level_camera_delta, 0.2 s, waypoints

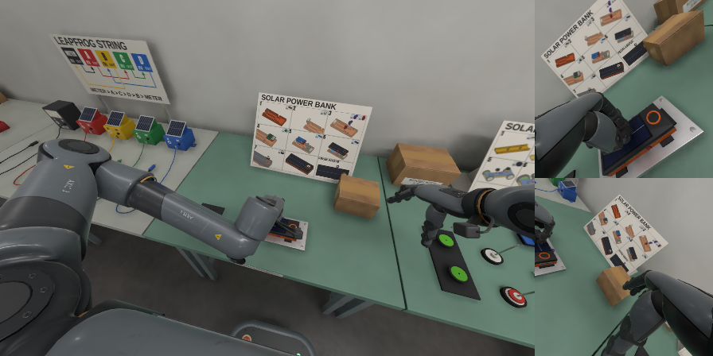R 346 409 241, 0 100 0, -13 0 99, 96, tips 17 -13 122, 29 106 123, 6 107 125, -18 107 121. L 23 536 305, 0 100 0, -26 0 -96, 0, tips 16 -44 122, 24 -50 124, 6 -48 123, -14 -43 57. Base. Camera 592, 0 74 68, 100 0 0

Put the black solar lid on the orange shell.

R500500500500500500500t500500500 L496491501500503500500t505475487i499514493m500510493r500500500 B500500500
